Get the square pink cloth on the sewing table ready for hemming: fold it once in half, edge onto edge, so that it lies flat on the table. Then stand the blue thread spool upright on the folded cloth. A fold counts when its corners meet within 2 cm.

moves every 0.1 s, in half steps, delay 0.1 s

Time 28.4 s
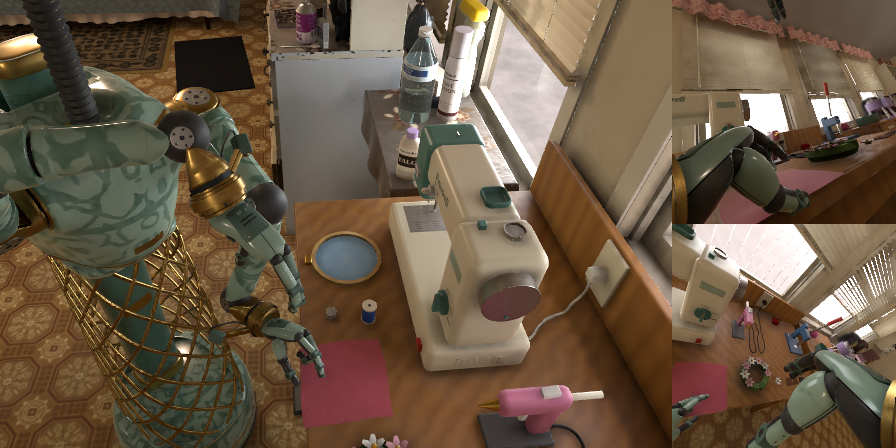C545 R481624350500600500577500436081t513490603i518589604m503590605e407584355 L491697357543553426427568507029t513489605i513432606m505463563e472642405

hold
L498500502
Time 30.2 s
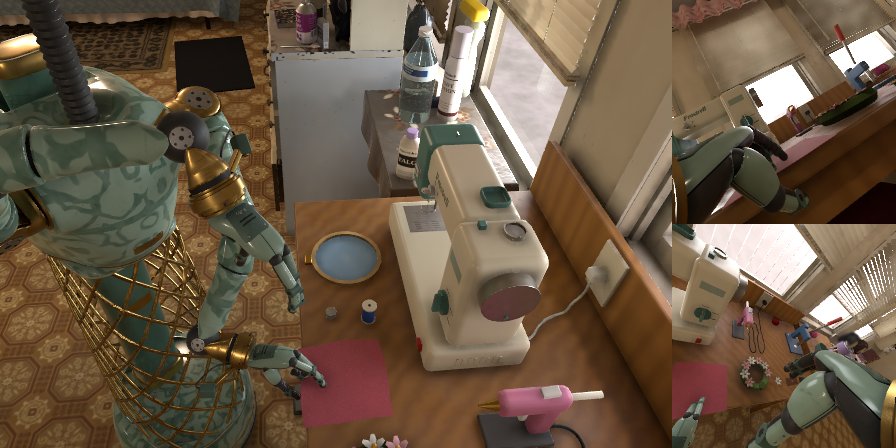C545 R480624350500600500577500436081t513490603i518589604m503590605e407584355 L491705355564570468425566494029t513489605i513432606m505463563e462651402

hold
Li500501500
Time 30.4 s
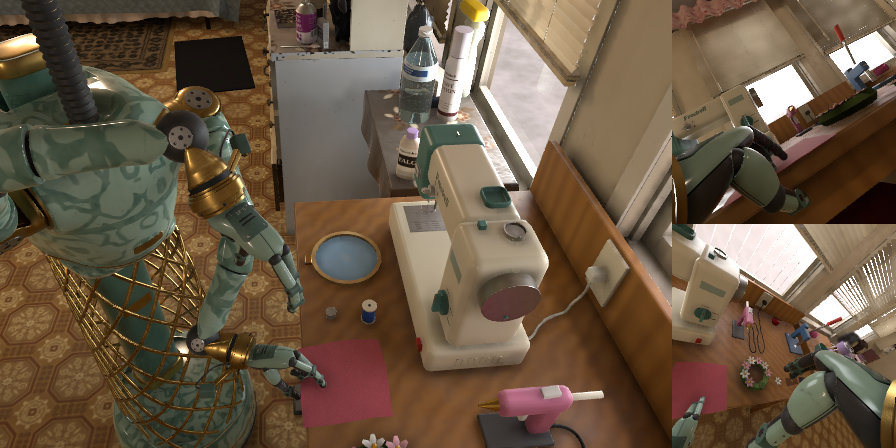C545 R480624350500600500577500436081t513490603i518589604m503590605e407584355 L491705355564570468425566494029t513489605i513431606m505463563e462651402

Li500502500
L494502502
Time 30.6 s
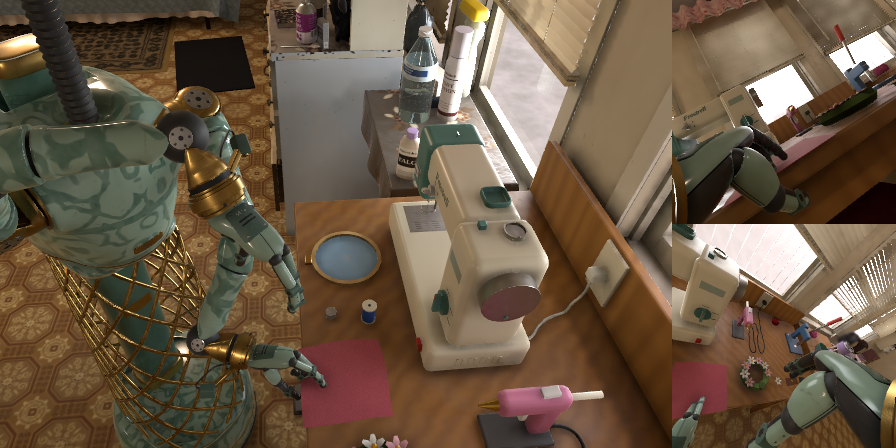C545 R480624350500600500577500436081t513490603i518589604m503590605e407584355 L491705355564570468425566494029t513489605i513431606m505463563e462651402

L490502502i499502499
L486500502
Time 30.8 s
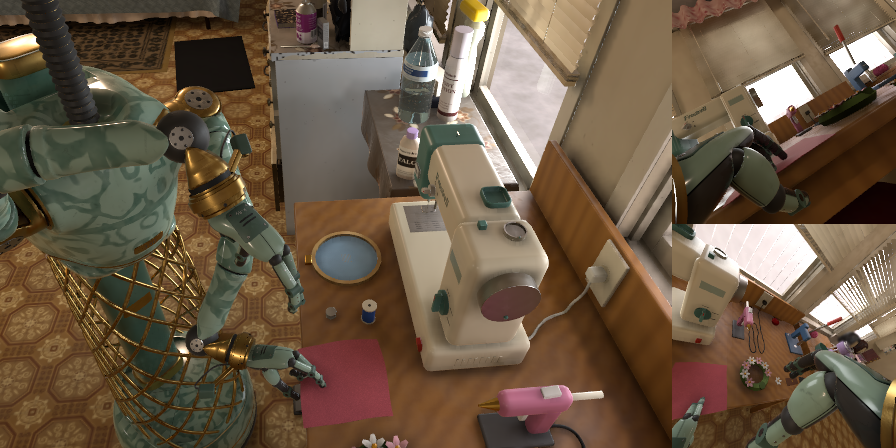C545 R480624350500600500577500436081t513490603i518589604m503590605e407584355 L491705355564570468425566494030t513489605i513430606m505463563e461651402

L486500500i500504499
L486500500i500504500e498510504
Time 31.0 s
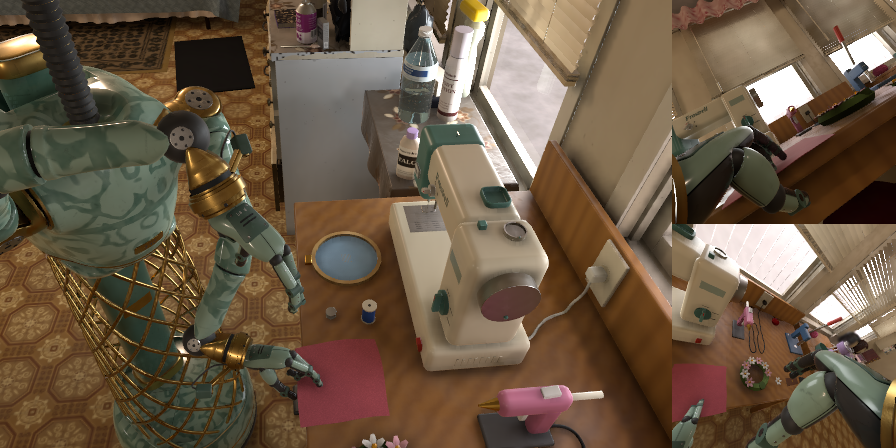C545 R480624350500600500577500436081t513490603i518589604m503590605e407584355 L489705355564570468425566494030t513489605i512431605m505463563e461651402

L488500502e500512506
hold
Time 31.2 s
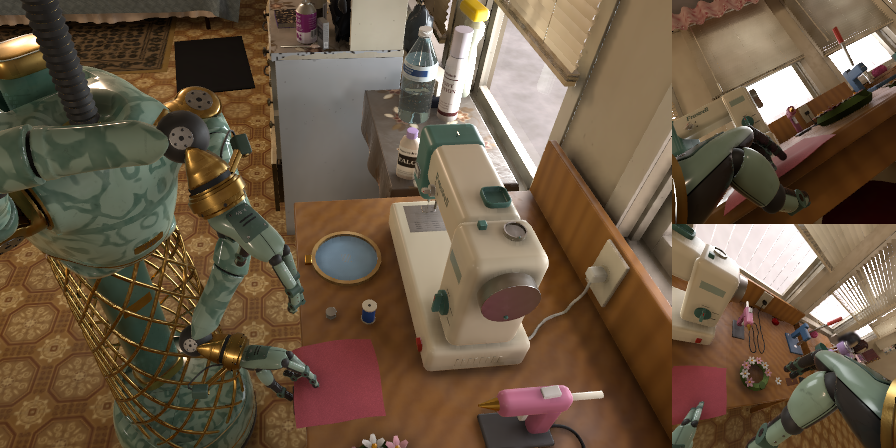C545 R480624350500600500577500436081t513490603i518589604m503590605e407585355 L488705355564570468425566494029t513489605i512431605m505463563e461652402

L498500502i500504500
hold
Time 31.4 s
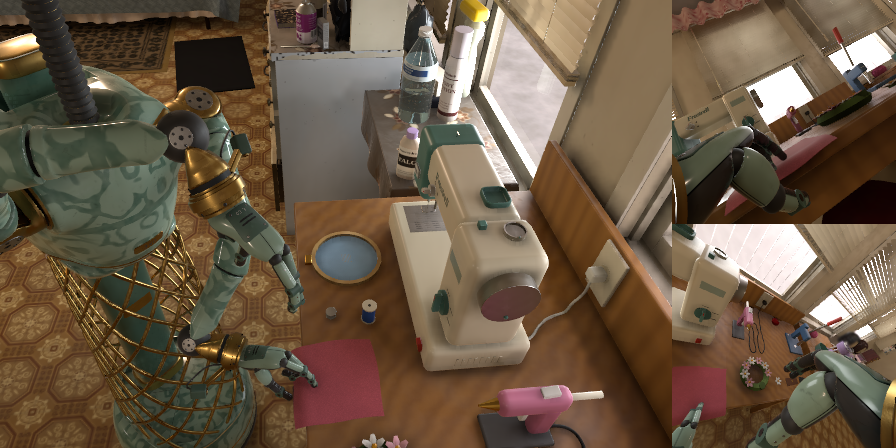C545 R480624350500600500577500436081t513490603i518589604m503590605e407584355 L488705355564570468425566494029t513489605i512431605m505463563e461653403

Li501505500
L498500502
